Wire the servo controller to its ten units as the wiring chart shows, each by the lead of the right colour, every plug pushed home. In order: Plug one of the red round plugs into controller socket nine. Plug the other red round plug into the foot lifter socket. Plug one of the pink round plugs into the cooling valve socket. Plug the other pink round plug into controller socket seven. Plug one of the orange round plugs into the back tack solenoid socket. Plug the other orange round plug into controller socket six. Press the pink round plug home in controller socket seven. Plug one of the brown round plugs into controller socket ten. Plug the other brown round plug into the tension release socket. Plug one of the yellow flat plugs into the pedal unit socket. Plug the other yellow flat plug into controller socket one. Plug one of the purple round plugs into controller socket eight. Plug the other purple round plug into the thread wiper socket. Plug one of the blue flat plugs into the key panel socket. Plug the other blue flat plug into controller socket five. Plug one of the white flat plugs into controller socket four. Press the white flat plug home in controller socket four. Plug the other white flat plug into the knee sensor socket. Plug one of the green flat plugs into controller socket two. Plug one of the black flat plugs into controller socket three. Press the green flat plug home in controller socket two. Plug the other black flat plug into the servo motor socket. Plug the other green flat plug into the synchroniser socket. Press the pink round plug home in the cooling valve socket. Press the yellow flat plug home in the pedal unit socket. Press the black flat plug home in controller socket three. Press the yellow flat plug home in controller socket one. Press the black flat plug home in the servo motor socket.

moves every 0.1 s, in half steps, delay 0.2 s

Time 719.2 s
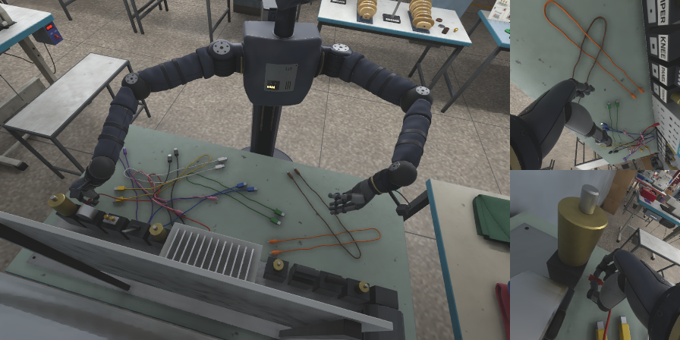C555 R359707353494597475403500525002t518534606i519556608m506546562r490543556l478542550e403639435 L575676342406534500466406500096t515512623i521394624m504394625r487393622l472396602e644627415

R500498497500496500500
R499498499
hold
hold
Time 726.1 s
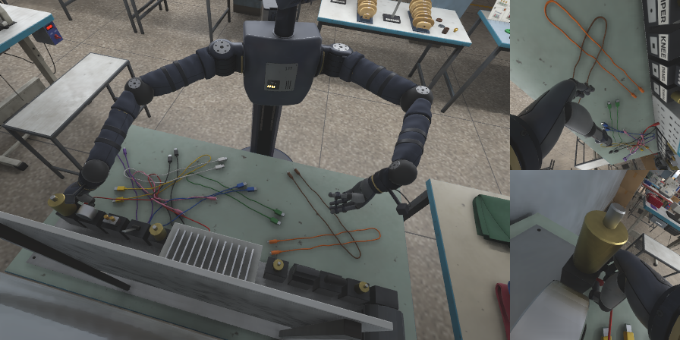C555 R357707348495597477402500519001t515535606i518556608m506545563r490543556l478542551e406641429 L575676342406534500466406500096t515512623i521394624m504394625r487393622l472396602e644627415

hold
hold
R499500487
R500500492
R501500496
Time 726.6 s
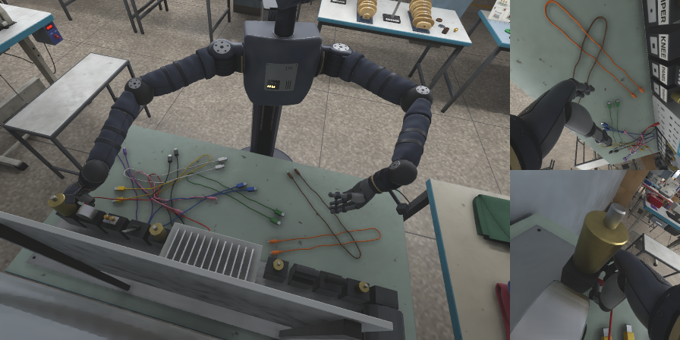C555 R357707348495597477402500519001t515535606i518556608m506545563r490543556l478542551e406641429 L575676342406534500466406500096t515512623i521394624m504394625r487393622l472396602e644627415

R503500503
R504500507
R506498509
R506498509
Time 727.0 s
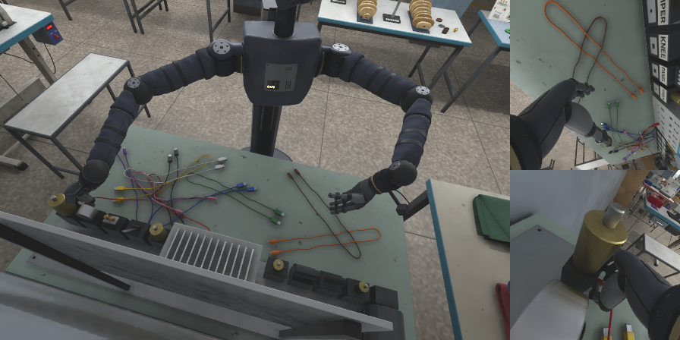C555 R357707348496597476402500519001t516535606i518556608m506545563r490543556l478542551e405640431 L575676342406534500466406500096t515512623i521394624m504394625r487393622l472396602e645627415

R503498509
R501498504t501517490 L501498501
hold
hold
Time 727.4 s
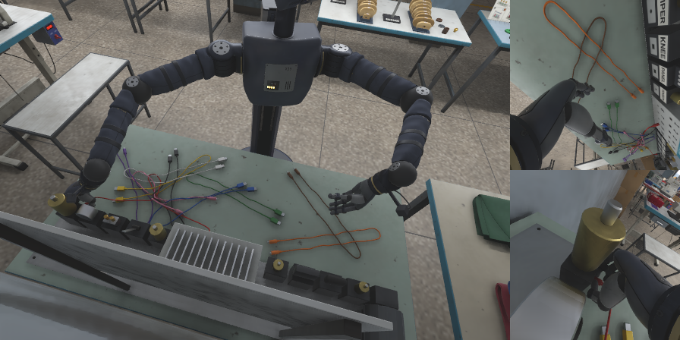C555 R358707348496597477402500519000t519535606i518556608m506545563r490543556l478542551e405640431 L574676341406534500466406500096t515512623i521394624m504394625r487393622l472396602e645627415

hold
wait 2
R501498501 L503500503
hold
hold
